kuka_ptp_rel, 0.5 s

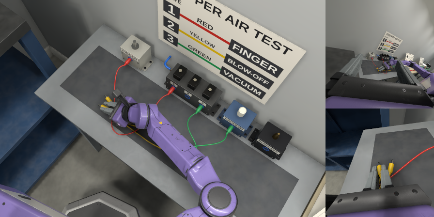R joints 82 35 81 98 109 35 -56, 493 65 18, 4 82 -58, 100 -5 0, 13. L joints 170 6 -77 114 146 -160 138, 322 458 367, 72 -69 -7, -64 -71 30, 94. Torso joints 722. Camera 206 -293 1010, 34 16 -93, 42 -91 0

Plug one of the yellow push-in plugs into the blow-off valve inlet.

R: PTP_REL {A1 4.98, A2 1.36, A3 -4.05, A4 6.16, A5 -5.17, A6 -5.79, A7 13.24}
R: GRIP(0.0)
L: PTP_REL {A1 0.19, A2 -0.04, A3 -0.11, A4 0.09, A5 -0.08, A6 -0.10, A7 0.04}
